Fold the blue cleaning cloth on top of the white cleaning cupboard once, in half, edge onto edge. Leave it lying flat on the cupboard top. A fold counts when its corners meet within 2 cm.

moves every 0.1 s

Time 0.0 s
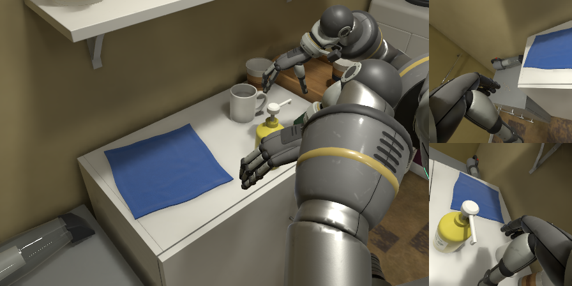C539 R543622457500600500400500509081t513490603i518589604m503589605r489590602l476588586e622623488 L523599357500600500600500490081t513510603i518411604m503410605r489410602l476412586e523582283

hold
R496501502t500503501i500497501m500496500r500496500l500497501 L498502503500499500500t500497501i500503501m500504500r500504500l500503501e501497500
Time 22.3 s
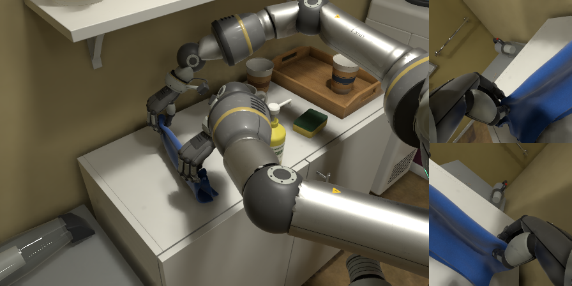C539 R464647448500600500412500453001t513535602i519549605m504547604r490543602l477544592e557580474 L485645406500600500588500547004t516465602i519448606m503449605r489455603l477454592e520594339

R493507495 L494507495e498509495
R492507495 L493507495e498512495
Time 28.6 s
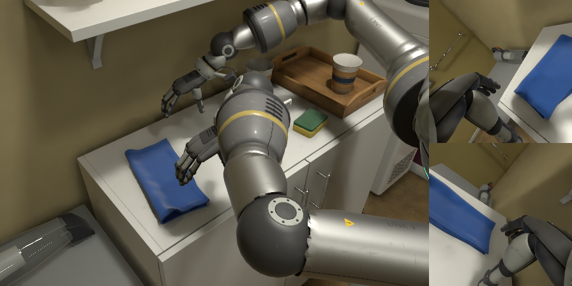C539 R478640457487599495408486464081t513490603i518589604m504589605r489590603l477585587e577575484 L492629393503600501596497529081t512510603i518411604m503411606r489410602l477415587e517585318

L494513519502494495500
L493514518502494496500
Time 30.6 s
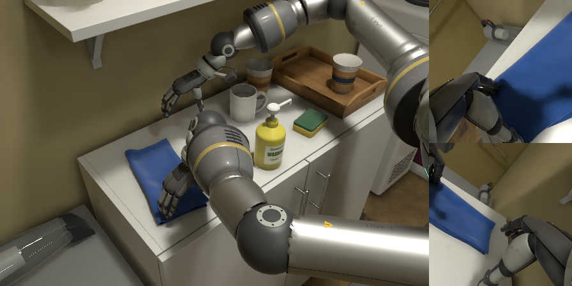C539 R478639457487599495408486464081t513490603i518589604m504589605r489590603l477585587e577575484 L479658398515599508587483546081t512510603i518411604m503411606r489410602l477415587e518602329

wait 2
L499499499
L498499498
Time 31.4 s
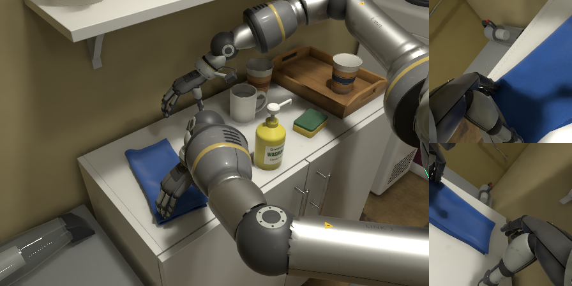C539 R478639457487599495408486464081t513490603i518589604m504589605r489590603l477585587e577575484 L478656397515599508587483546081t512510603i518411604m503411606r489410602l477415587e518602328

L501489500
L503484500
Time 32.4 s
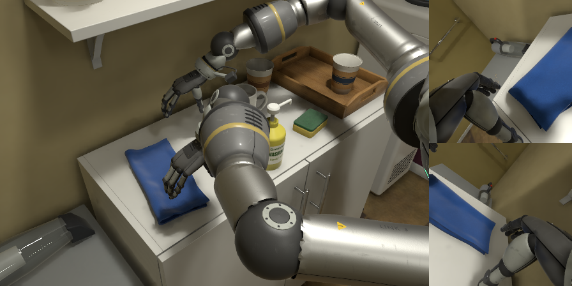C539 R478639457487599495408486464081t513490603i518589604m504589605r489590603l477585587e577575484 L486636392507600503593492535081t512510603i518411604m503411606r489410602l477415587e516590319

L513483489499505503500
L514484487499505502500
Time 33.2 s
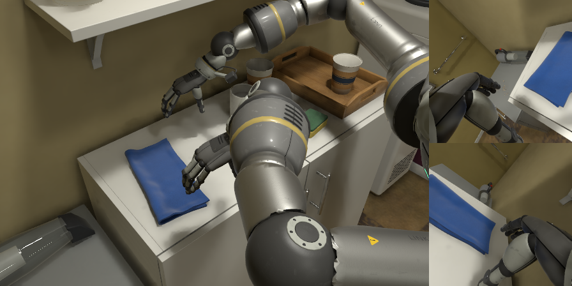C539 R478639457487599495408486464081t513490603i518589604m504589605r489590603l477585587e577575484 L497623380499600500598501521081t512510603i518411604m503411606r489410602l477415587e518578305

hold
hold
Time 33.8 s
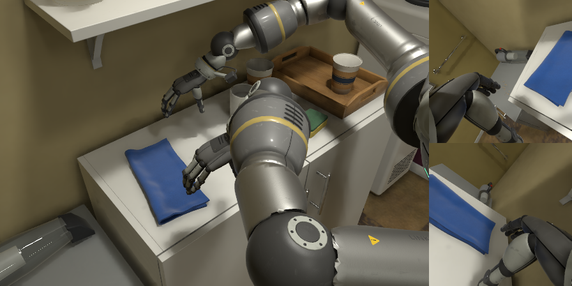C539 R478639457487599495408486464081t513490603i518589604m504589605r489590603l477585587e577575484 L497623380500600500598500522081t512510603i518411604m503411606r489410602l477415587e518578305

hold
hold
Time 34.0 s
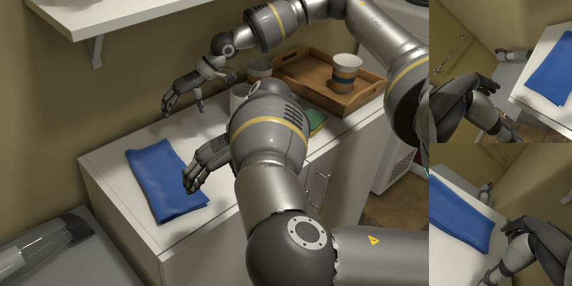C539 R478639457487599495408486464081t513490603i518589604m504589605r489590603l477585587e577575484 L497624380500600500598500522081t512510603i518411604m503411606r489410602l477415587e518578305

hold
hold
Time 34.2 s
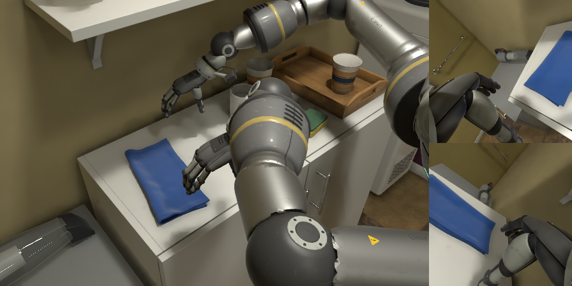C539 R478639457487599495408486464081t513490603i518589604m504589605r489590603l477585587e577575484 L497624380500600500598500522081t512510603i518411604m503411606r489410602l477415587e518578305

done
